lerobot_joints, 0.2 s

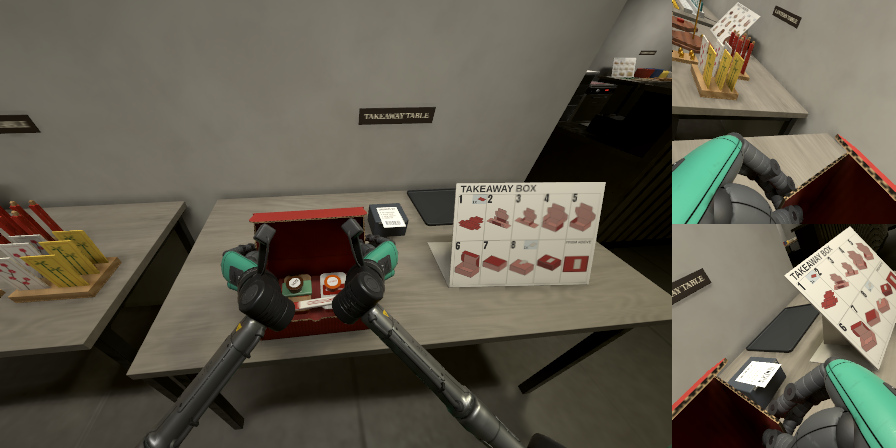R joints 14 15 -40 118 -42 -85 132, 520 -114 971, 84 23 -49, 26 -97 0, 0, tips 20 38 124, 28 52 126, 7 50 124, -10 43 56, -22 41 51. L joints 12 16 -37 119 -43 -85 132, 517 137 973, 86 -19 -48, -22 -98 -1, 0, tips 18 -39 124, 23 -53 126, 7 -52 124, -10 -43 56, -22 -42 51. Torso joints 299. Base. Head -5 35. Camera 119 -8 1365, 77 -7 -63, -9 -100 1
{"right_j1.pos": 14.4, "right_j2.pos": 15.1, "right_j3.pos": -39.6, "right_j4.pos": 117.7, "right_j5.pos": -41.9, "right_j6.pos": -85.3, "right_j7.pos": 131.9, "right_grip.pos": 0, "right_thumb_x.pos": 20.4, "right_thumb_y.pos": 38.2, "right_thumb_z.pos": 123.8, "right_index_x.pos": 27.6, "right_index_y.pos": 52.1, "right_index_z.pos": 125.8, "right_middle_x.pos": 6.9, "right_middle_y.pos": 50.1, "right_middle_z.pos": 124.2, "right_ring_x.pos": -10.4, "right_ring_y.pos": 42.8, "right_ring_z.pos": 56.3, "right_little_x.pos": -21.8, "right_little_y.pos": 41.4, "right_little_z.pos": 51.1, "left_j1.pos": 12.5, "left_j2.pos": 16.5, "left_j3.pos": -37.5, "left_j4.pos": 119.3, "left_j5.pos": -43.0, "left_j6.pos": -85.5, "left_j7.pos": 132.2, "left_grip.pos": 0, "left_thumb_x.pos": 17.9, "left_thumb_y.pos": -39.3, "left_thumb_z.pos": 123.8, "left_index_x.pos": 22.6, "left_index_y.pos": -53.2, "left_index_z.pos": 125.8, "left_middle_x.pos": 7.1, "left_middle_y.pos": -51.7, "left_middle_z.pos": 124.3, "left_ring_x.pos": -9.9, "left_ring_y.pos": -42.5, "left_ring_z.pos": 55.9, "left_little_x.pos": -21.8, "left_little_y.pos": -41.8, "left_little_z.pos": 50.5, "t1.pos": 298.6, "forward.pos": 0.0, "left.pos": 0.0, "turn_left.pos": 0.0, "pan.pos": -4.9, "tilt.pos": 35.1}

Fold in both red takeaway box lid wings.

{"right_j1.pos": 12.7, "right_j2.pos": 16.0, "right_j3.pos": -40.6, "right_j4.pos": 118.2, "right_j5.pos": -43.5, "right_j6.pos": -83.5, "right_j7.pos": 134.1, "right_grip.pos": 0, "right_thumb_x.pos": 17.5, "right_thumb_y.pos": 70.2, "right_thumb_z.pos": 106.8, "right_index_x.pos": 19.9, "right_index_y.pos": 36.0, "right_index_z.pos": 118.6, "right_middle_x.pos": 4.2, "right_middle_y.pos": 35.3, "right_middle_z.pos": 115.0, "right_ring_x.pos": -10.7, "right_ring_y.pos": 43.1, "right_ring_z.pos": 56.1, "right_little_x.pos": -21.1, "right_little_y.pos": 40.6, "right_little_z.pos": 51.9, "left_j1.pos": 10.9, "left_j2.pos": 17.5, "left_j3.pos": -38.3, "left_j4.pos": 120.0, "left_j5.pos": -43.2, "left_j6.pos": -84.1, "left_j7.pos": 133.9, "left_grip.pos": 0, "left_thumb_x.pos": 17.9, "left_thumb_y.pos": -71.3, "left_thumb_z.pos": 106.8, "left_index_x.pos": 19.0, "left_index_y.pos": -33.3, "left_index_z.pos": 116.1, "left_middle_x.pos": 4.6, "left_middle_y.pos": -35.0, "left_middle_z.pos": 114.0, "left_ring_x.pos": -10.4, "left_ring_y.pos": -42.0, "left_ring_z.pos": 56.6, "left_little_x.pos": -21.4, "left_little_y.pos": -41.9, "left_little_z.pos": 50.4, "t1.pos": 299.1, "forward.pos": 0.0, "left.pos": 0.0, "turn_left.pos": 0.0, "pan.pos": -4.9, "tilt.pos": 35.1}
